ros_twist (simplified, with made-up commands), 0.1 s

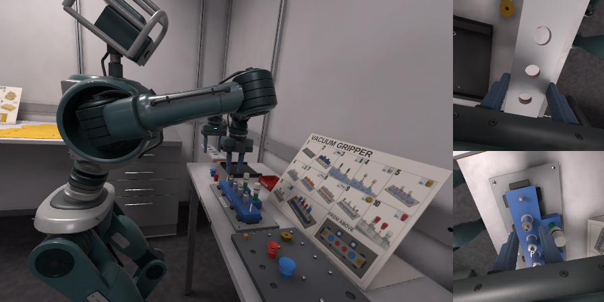R 422 -22 93, 0 0 -100, 100 2 0, 32. L 396 215 104, 0 1 -100, -100 -1 0, 56. Base. Camera 149 -727 345, 31 92 -24, 95 -29 10

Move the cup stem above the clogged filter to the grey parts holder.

right_twist: {linear: {x: -0.006, y: 0.003, z: -0.035}, angular: {x: 0.00, y: 0.00, z: 0.00}}
right_gripper: {position: 0.032}
left_twist: {linear: {x: 0.000, y: 0.000, z: 0.000}, angular: {x: 0.00, y: 0.00, z: 0.00}}
left_gripper: {position: 0.050}
cmd_vel: {linear: {x: 0.000, y: 0.000}, angular: {z: 0.00}}
